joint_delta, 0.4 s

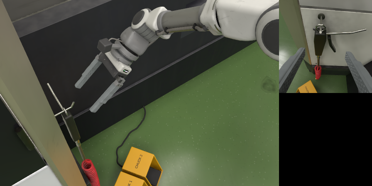R joints 39 74 6 53 54 57 67, 681 -261 780, 57 51 -64, 67 -74 1, 80. Torso joints 230. Camera 470 142 1393, 10 -58 -81, -98 -18 1

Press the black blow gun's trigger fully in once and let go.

R456540475445478484545500
